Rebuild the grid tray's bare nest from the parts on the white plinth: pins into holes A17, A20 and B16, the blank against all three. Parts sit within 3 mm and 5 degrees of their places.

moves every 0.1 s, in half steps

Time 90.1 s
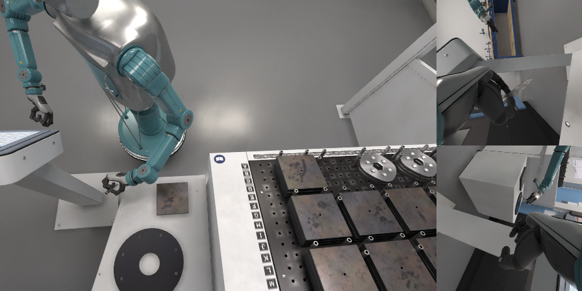C568 R315774374460557428588500452015t517526606i517568607m506544574e301707479 L406775297451563440585517449002t518466606i519443607m506455563e481738374

L458494532484534492500
L459494530484532492500
L464496529486532493500e490500479
L470496524489526495500
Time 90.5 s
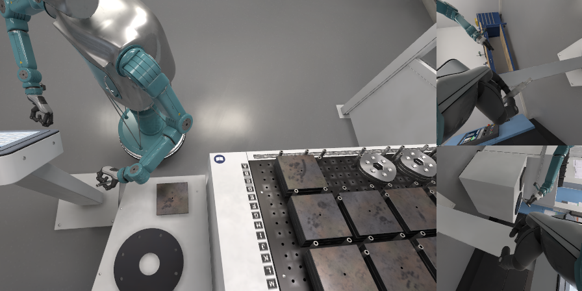C568 R315774374460557428588500452015t517526606i517568607m506544574e301707479 L397774304440559445571506430002t518466606i519443607m506455563e480738369

L476496518492520497500
L485496512494512498500
L494498506498506499500
hold
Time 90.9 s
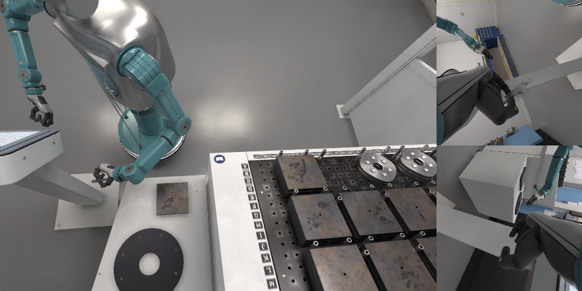C568 R315774374460557428588500452015t517526606i517568607m506544574e301707479 L393773308435557450561500421002t518466606i519443607m506455563e479738367

hold
L500500500 B499500500
B493498502
B482495506
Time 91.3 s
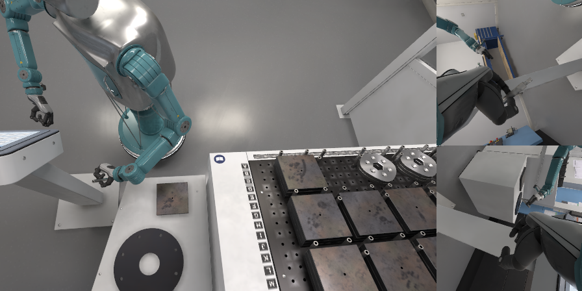C568 R316774375461557428588500452015t517526606i517568607m506544574e301707480 L393774308435558450561501421002t518466606i519443607m506455563e480738368

B469491510
B458488514
B450485517
B444484519
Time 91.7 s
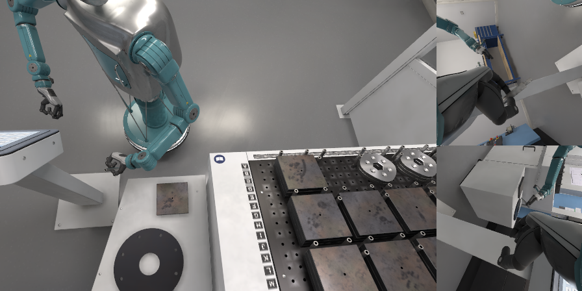C568 R325774387464557427590500456015t517526606i517568607m506544574e306707491 L406774324437558448564501423002t518466606i519443607m506455563e489738386

B440483520
B440482520
B444483519
B450485517
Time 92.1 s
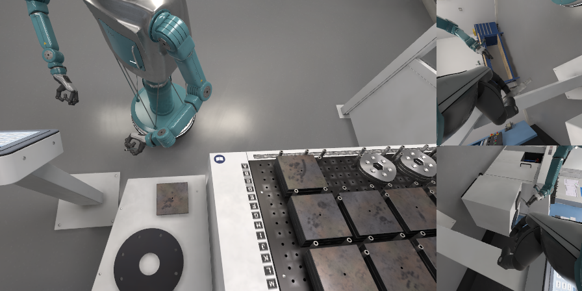C568 R338774404467557425592500461015t517526606i517568607m506544574e314707509 L421773345440557444568501427002t518466606i519443607m506455563e503738415

B458488514
B467491511
B479494507
hold
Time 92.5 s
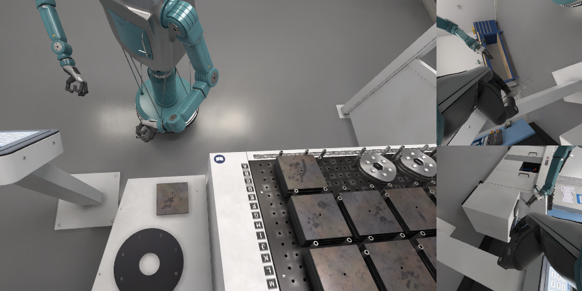C568 R347774418471557423593500464015t517526606i517568607m506544574e318707519 L433773362442557442571501430002t518466606i519443607m506455563e510738432

B499505505
B499514512
B496524522
B493533531
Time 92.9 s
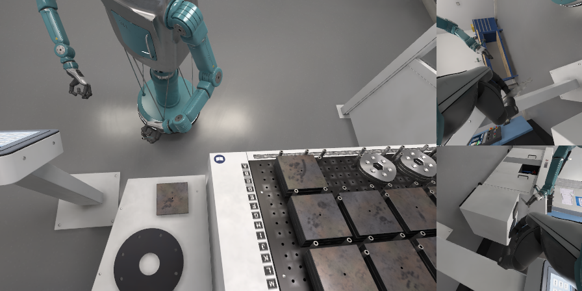C568 R351774413473557423594500467015t517526606i517568607m506544574e322707512 L439774360444558440573501432002t518466606i519443607m506455563e517738433

B491542540
B489549547
B487555552
B486559557
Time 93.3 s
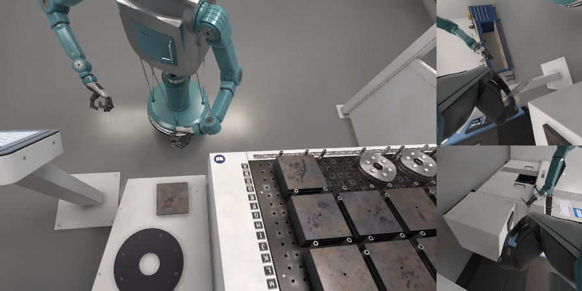C568 R386774393484557419598500481015t517526606i517568607m506544574e340707489 L480774354453558433582501443002t518466606i519443607m506455563e544738436

Lt501492497i502509495 B486563561
B485566563
B485567563
B485565563
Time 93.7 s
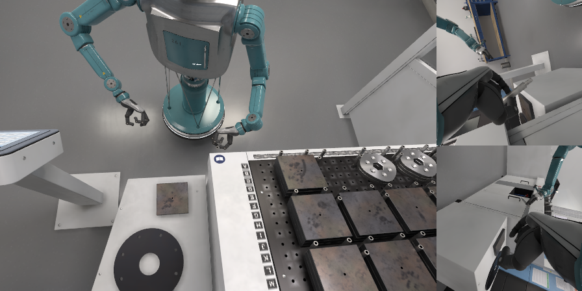C568 R433774375500557418600500500015t517526606i517568607m506544574e370707460 L533774354467558425591501460002t518466606i519443607m506455563e580738447

B485563561
B486560558
B488555553
B490549547
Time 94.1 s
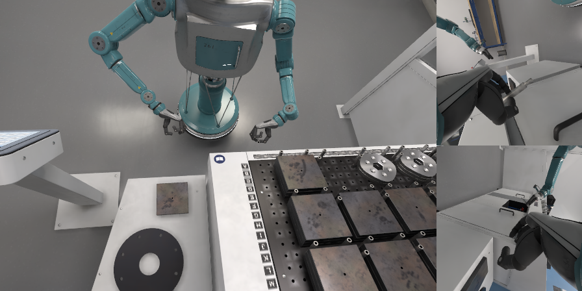C568 R480774367514557419598500517015t517526606i517568607m506544574e402707440 L582774364480557421597501476002t518466606i519443607m506455563e612738464

B492541539
B493533532
B495524523
B497515514
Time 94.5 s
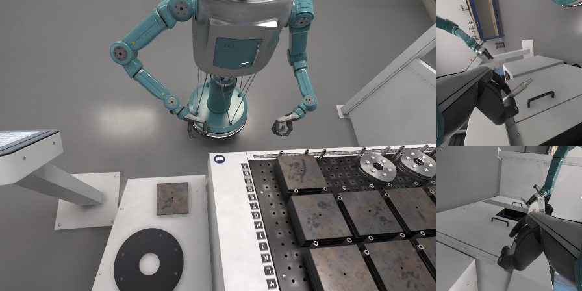C568 R506774366522557421596501527015t517526606i517568607m506544574e422707430 L608774373488557419599501486002t518466606i519443607m506455563e628738476

hold
hold
L500496500 B500500500
L511488498502492497500
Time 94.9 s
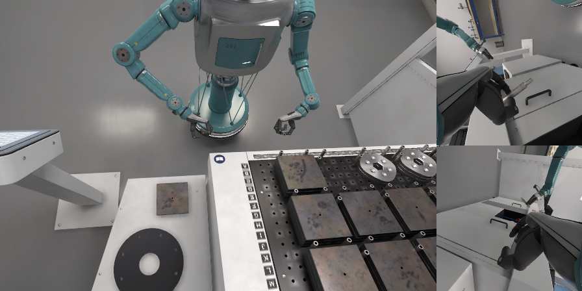C568 R508774366523557421596500528015t517526606i517568607m506544574e424707430 L610773374489557419599501487002t518466606i519443607m506455563e629738477

L525476495503484492500
L535460490505478489500
L543450485504472486500
L551444484503466485500
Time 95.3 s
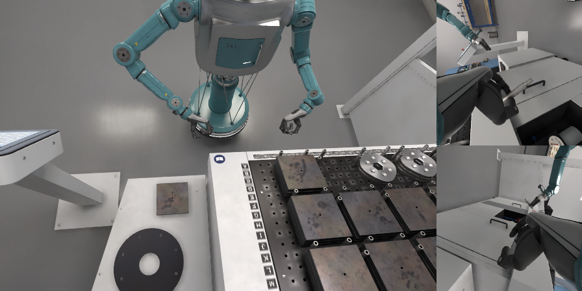C568 R509774366523557421596500528015t517526606i517568607m506544574e424707430 L618766372505560420600494502002t518466606i519443607m506455563e632737478

L554444483501464484500e495502497
L555442481498464484500e488506492
L557444482494464487500e484508487
L557446482492464487500
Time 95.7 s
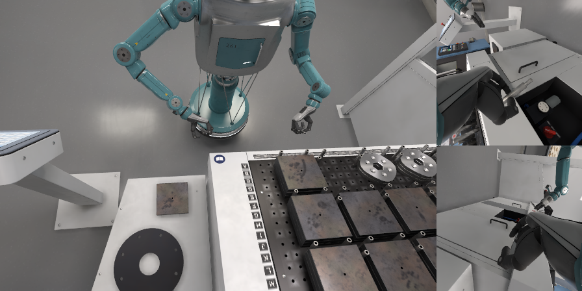C568 R509774366523557421596500528015t517526606i517568607m506544574e424707430 L631754369532557424595483527002t518466606i519443607m506455563e630738477

L557446482489464488500
L555446481483464489500
L555448481481466490500
L551450484478470490500e465512484
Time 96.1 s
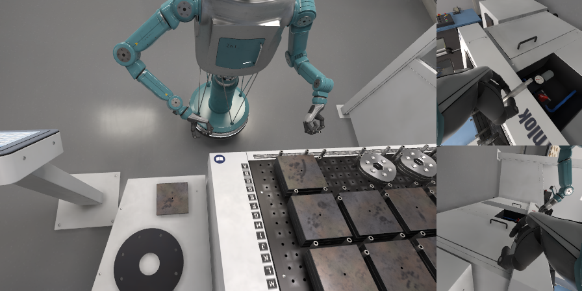C568 R509774366523557421596500528015t517526606i517568607m506544574e424707430 L643743365554546430583481552002t518466606i519443607m506455563e626740474

L547450483473472490500e464510486
L543452485471474490500e481506497
L540452486469476492500e491502499
L535454487467480492500e499500504
